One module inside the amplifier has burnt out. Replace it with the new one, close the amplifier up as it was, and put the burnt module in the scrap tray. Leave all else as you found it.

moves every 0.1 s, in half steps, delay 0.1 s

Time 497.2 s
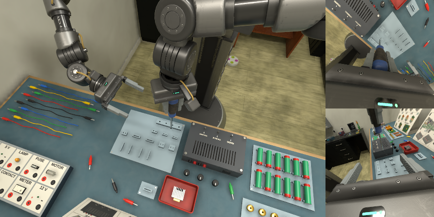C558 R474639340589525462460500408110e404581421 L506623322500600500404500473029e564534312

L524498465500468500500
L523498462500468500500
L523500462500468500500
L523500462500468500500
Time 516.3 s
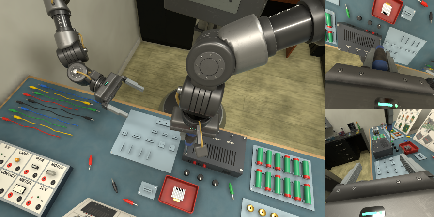C558 R475639340589525462460500408110e404581420 L518629301501600501402500521029e573530310

L498502502500610502500e502502498
L498502500500608502500e504504498
L498502500500608502500
L498502500502608502500e504504497
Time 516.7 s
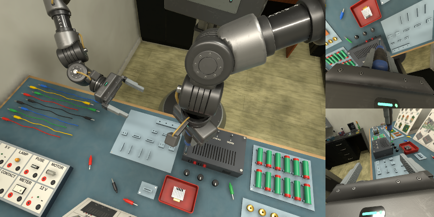C558 R475639340589525462461500408110e404581420 L518629301501600500450501586029e573530310

L498502500502610502500e502500498
L500502502502608502500e504504497
L500502502500608502500e504502498
L500502502500610502500e504500498
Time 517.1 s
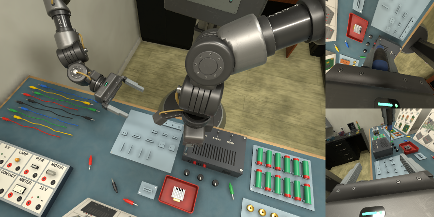C558 R475639340589525462460500408110e404581420 L518629301501600500521500598029e572530310

L502502500502608500500e504504497
L500502500502610500500
L500502500502604500500e502504498
L500502500502588500500e502504498
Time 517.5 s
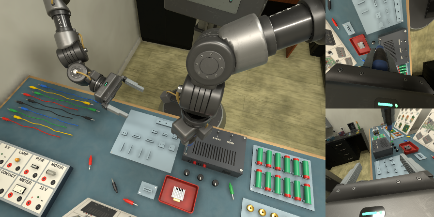C558 R475639340589525462460500408110e404581420 L518629301500600500582500557029e573530310

L500500500500564500500
L500496500500536500500
L500492500500514500500
L500488502
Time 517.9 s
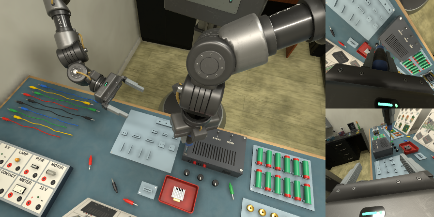C558 R475639340589525462460500408110e404581421 L518629301500600500597500523029e573530310

L500488502500496500500
L500492502500478500500
L502496500500456500500
L502500498500428500500
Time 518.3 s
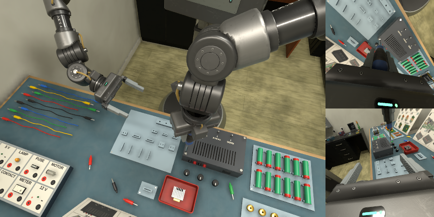C558 R475639340589525462460500408110e404581421 L518627302500600500595500530029e573529310

L500500498500408500500
L500500500500396500500
L500500502500392500500
L500498500500390500500
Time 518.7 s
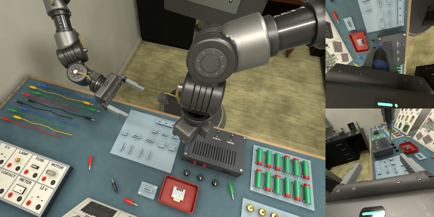C558 R475639340589525462460500408110e404581421 L518627301500600500567500574029e575532308

L498500500500392500500e502512496
L498500500500392500500e500506498
L500500500500392500500
L500498500500392500500
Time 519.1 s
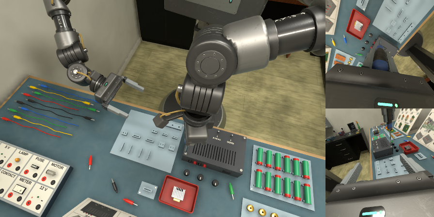C558 R475639340589525462460500408110e404581421 L518627301500600500499500600029e575535307

L502500500500392500500e502508496
L502500500500392500500e500500500
L502500502500392500500e500502498
L500500502500392500500e498498500
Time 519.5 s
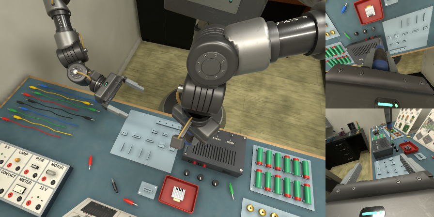C558 R475639339589525462460500408110e404581420 L518627301500600500425500566029e576537306

L500500502500392500500e498500502
L500500502500390500500e498502502
L502500500500390500500e498500502
L500496500500392500500e498500500
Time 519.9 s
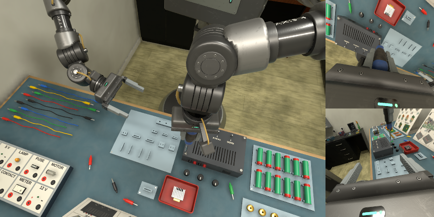C558 R475639340589525462460501408110e404581421 L518628302500600500400500508029e576538306

L500498500500392500500e498498502
L500498500500392500500e498498502
L500498498500392500500e500502498
L500498500500392500500e498498500
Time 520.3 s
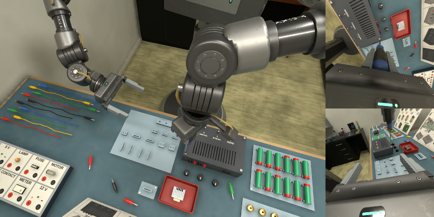C558 R475639340589525462460500408110e404581421 L518627301500600500428500431029e576537306

L502500500500392500500
L502500502500392500500e498496502
L500498500500394500500e498494502
L500498500500412500500e498496502
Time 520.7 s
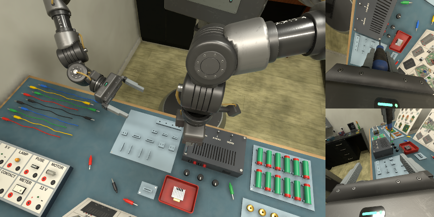C558 R475639340589525462460500408110e404581420 L518627301500600500493500400029e576538306

L500500500502436500500e500506498
L500500500502464500500
hold
hold
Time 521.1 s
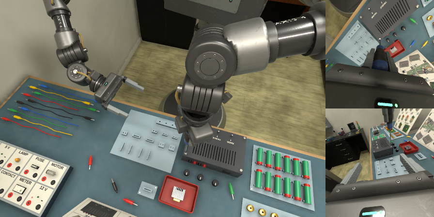C558 R475639340589525462460500408110e404580420 L518627301500600500530500405029e576537306

L500498500498500500500
hold
hold
L500504500
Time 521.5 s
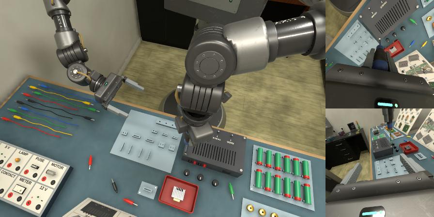C558 R475639340589525462460500408110e404580420 L518627301500600500532500405029e576537306

L500508500
L502510502
L502510502
hold
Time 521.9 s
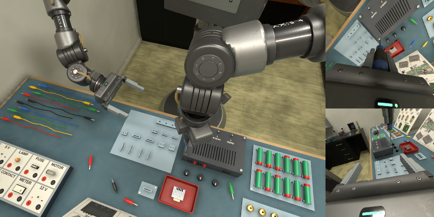C558 R475639340589525462460500408110e404580420 L518629301500600500532500405029e575538306

L500506500500502500500
L500504500500520500500
L500504500500542500500
L500504500500572500500
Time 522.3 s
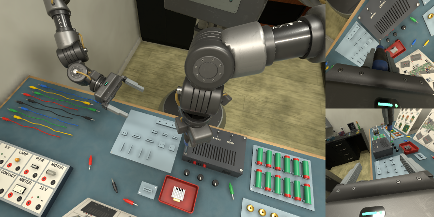C558 R475639340589525462460500408110e404580420 L518629302500600500524500403029e575539306

L500502500500594500500e495482507
L500502500500608500500e495478509
L500502500500610500500e493478509
L500502500500610500500e493478509
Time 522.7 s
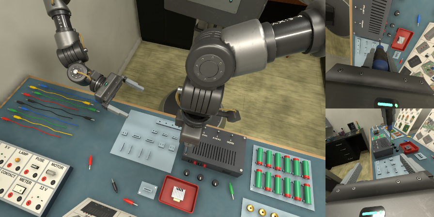C558 R475639340589525462460500408110e404581420 L518629301500600500462500408029e575536307

L500502500500608500500e493480509
L500504500500610500500e493480509
L500504500500610500500e495484507
L500504500500608500500e500496502
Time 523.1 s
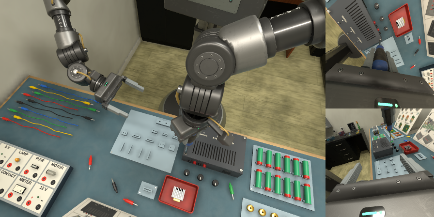C558 R475639340589525462460500408110e404581420 L518629301500600500409500458029e573532309

L500504500500608500500
L500504500500608500500e502506498
L500504500500608502500
L500504500502608502500e504506497
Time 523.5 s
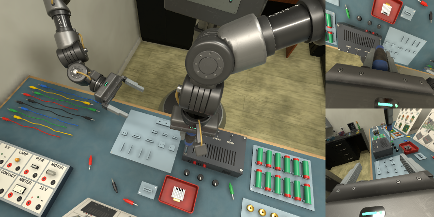C558 R475639340589525462460500408110e404581420 L518629302501600499405501530029e573530310

L500504500502610500500e502504498
L498504500502608500500e500502498
L500504500502608500500e502504496
L500504500502608502500
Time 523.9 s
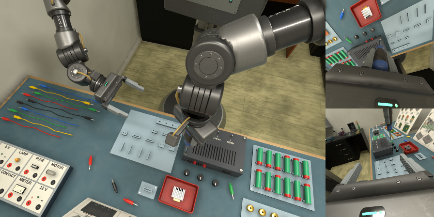C558 R475639340589525462460500408110e404581421 L518629301501600500450500587029e573530310

L500504500502608502500e504506497
L500504500502608500500e500502500
L498504500500608500500e500506498
L500504500500608500500e502502498
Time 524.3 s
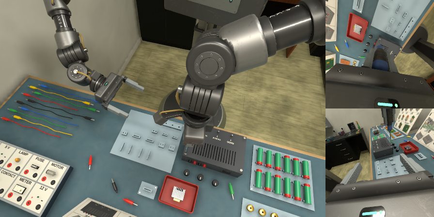C558 R475639340589525462460500408110e404581420 L518629301500600500522500598029e573530310

L500504500500608500500e502500498
L502504500502610500500e504504498
L502504500502606500500
L502502500502588500500
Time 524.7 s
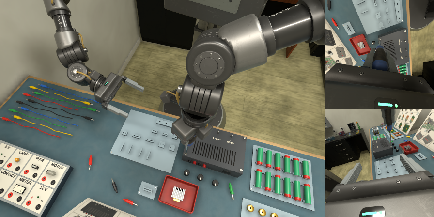C558 R475639340589525462460500408110e404581420 L518629301500600500582500557029e573530310

L500502502500564500500
L500498502500536500500
L500494502
L500490500
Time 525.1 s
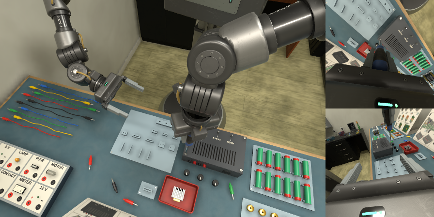C558 R475639340589525462460500408110e404581421 L518629301500600499597500523029e573528311

L500488500502496500500
L500490500500478500500
L500494500500456500500
L500498500500428500500
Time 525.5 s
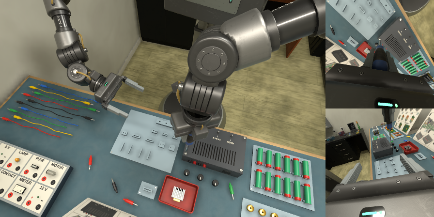C558 R475639340589525462460500408110e404581421 L518627301500600500596500526029e573528311

L500500498500406500500
L500498500500396500500
L500498502500394500500
L500498502500392500500
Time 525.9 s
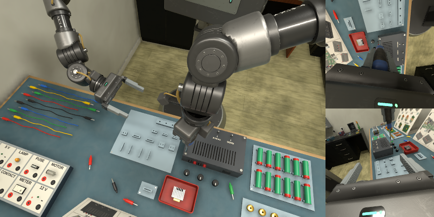C558 R475639339589525462460500408110e404581421 L518627301500600500566500575029e574531309

L500500500500392500500
L500500500500392500500e500510496
L500500500500392500500e500506498
L500500502500392500500e500510496
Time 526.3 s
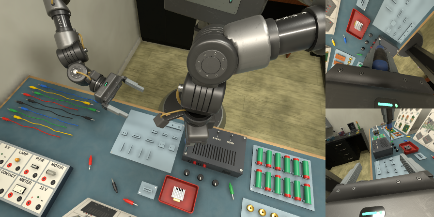C558 R475639339589525462460500408110e404581421 L518627301500600500489500599029e576535307

L500500502500392500500e503518492
L500500500500392500500e501514494
L500500498500392500500e498502500
L500500500500392500500e500502500
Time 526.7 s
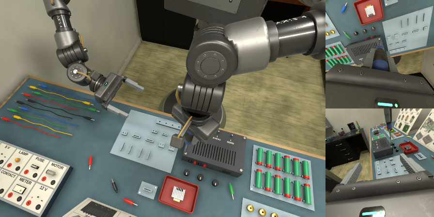C558 R475639340589525462460500408110e404581420 L518627301500600500425500566029e576537306

L500498500500392500500e500498502
L500498500500390500500e500498500
L500500500500392500500e498504498
L500500500500392500500e498498500
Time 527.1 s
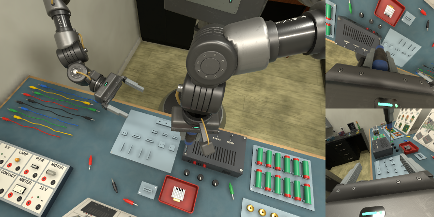C558 R475639340589525462460500408110e404581421 L518627301500600500400500498029e576537306

L502502500500392500500
L502498500500392500500e502502500
L502500502500392500500e500496502
L502498500500392500500e500496502
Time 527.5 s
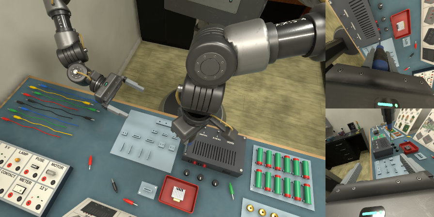C558 R475639340589525462460500408110e404581420 L518627301500600500427500431029e576538306

L502498502500392500500e500498500
L500500500502392500500e500500500
L500500500502394500500e500504500
L500500500500410500500e500504500
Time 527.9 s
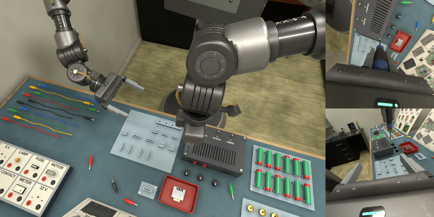C558 R475639340589525462460500408110e404581420 L518627301500600500493500400029e576537306

L500500500500436500500e498494502
L500498500500464500500e496488503
hold
hold
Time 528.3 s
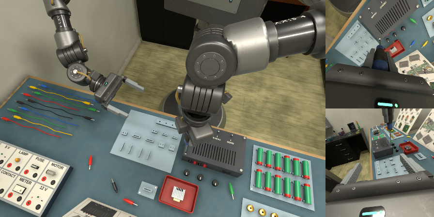C558 R475639340589525462460500408110e404580420 L518628301500600500532500405029e576537306

hold
L500504500
L500508500
L500510500
L500508500
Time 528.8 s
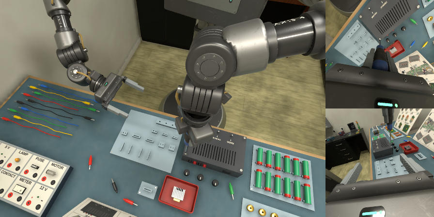C558 R475639340589525462460500408110e404581420 L518628301500600500532500405029e576537306

L500506500
L500506500498502500500
L500504500498520500500
L500504500500544500500
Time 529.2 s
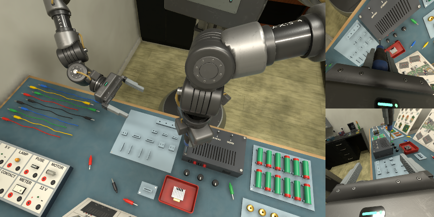C558 R475639340589525462460500408110e404581420 L518629301500600500531500405029e575538306

L500504498500572500500
L500504498500594500500e495482507
L502504498500606500500e495478509
L500504500498610500500e493476509
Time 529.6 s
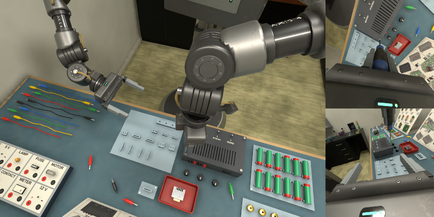C558 R475639340589525462460500408110e404581420 L518629301500600501489501401029e575536307

L500504500498610500500e493478509
L500504498500610500500e491478511
L500504498500610500500e497490506
L500504500498610500500e500498502
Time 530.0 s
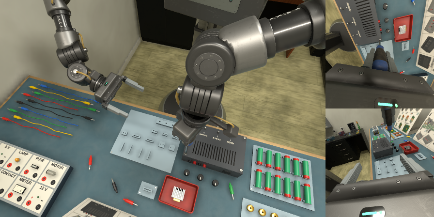C558 R475639340589525462460500408110e404581420 L518629301500600500431500427029e573531309

L500504500498610502500e500498500
L500504500500610502500e502502498
L500504500500608502500e500498500
L500504498500608500500e502506498
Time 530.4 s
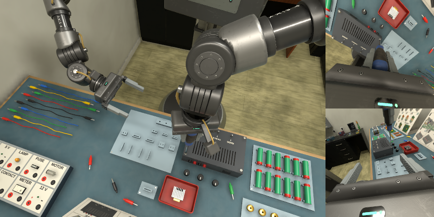C558 R475639340589525462460500408110e404580420 L519629301500600500400500503029e573530309

L498504498500610500500e500502500
L498504498500610500500e502504498
L500502498500608502500e502500498
L500502498500610502500e504500498
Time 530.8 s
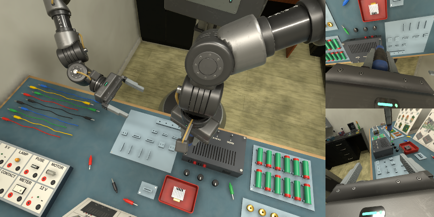C558 R475639340589525462460500408110e404581421 L518629301501600500428501569029e572530310

L500502498500610502500e504502497
L498502500500608502500e500498500
L498502500500608500500e502504498
L500502500500608500500e500502500
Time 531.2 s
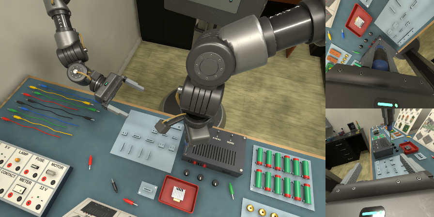C558 R475639340589525462460500408110e404580420 L518629301500600500494500600029e573530310

L500502500500610500500e504508497
L500502500502610502500
L500504502502608500500e502502498
L500504502500604500500e500502498
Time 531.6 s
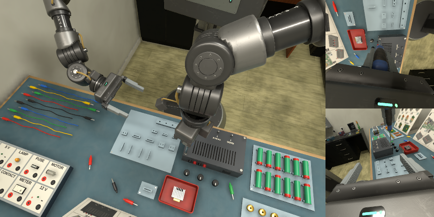C558 R475639340589525462460500408110e404581421 L518629301500600500563500577029e573531309

L500504502500588500500
L500502500502564500500
L500498500502536500500
L500492502
